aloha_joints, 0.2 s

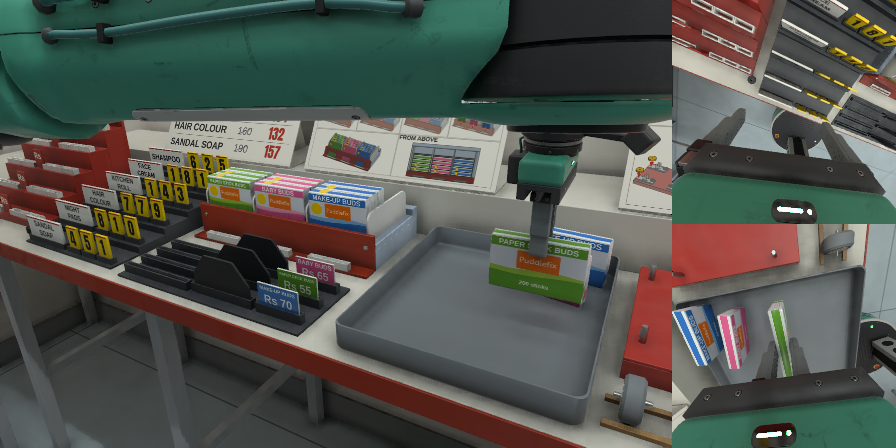R joints 66 95 -76 95 -89 79 -77, 432 -671 954, 2 0 -100, -97 23 -2, 18. L joints 76 45 -57 107 87 -115 58, 557 248 1102, 0 0 -100, 0 -100 0, 110. Torso joints 657. Base. Camera -194 -627 1226, 87 32 -38, 33 -94 -5
[1.327, 0.791, -0.990, 1.861, 1.513, -2.005, 1.007, 1.00, 1.155, 1.650, -1.324, 1.651, -1.554, 1.382, -1.336, 0.16, 0.657, 0.000, 0.000, 0.000]

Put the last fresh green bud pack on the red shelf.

[1.327, 0.790, -0.990, 1.858, 1.512, -2.005, 1.005, 1.00, 1.204, 1.617, -1.233, 1.692, -1.560, 1.530, -1.262, 0.13, 0.657, 0.000, 0.000, 0.000]
